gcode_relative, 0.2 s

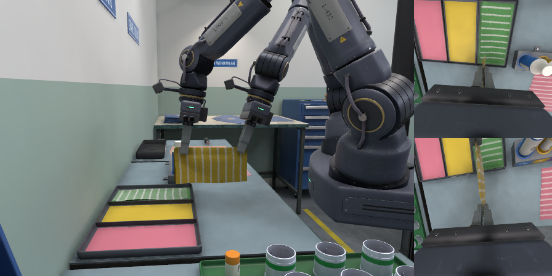R 354 113 136, 30 20 -93, 36 -93 -9, 2. L 491 169 135, 11 14 -99, 36 -93 -9, 2. Base. Camera 213 890 291, 29 -94 -16, -96 -29 0

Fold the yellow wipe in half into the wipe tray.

T1 G91 G1 X8.5 Y23.1 Z-1.4 A1.0 B0.7 C0.5 S2.6
T2 G91 G1 X8.5 Y24.5 Z-1.0 A1.7 B0.2 C-0.2 S3.5
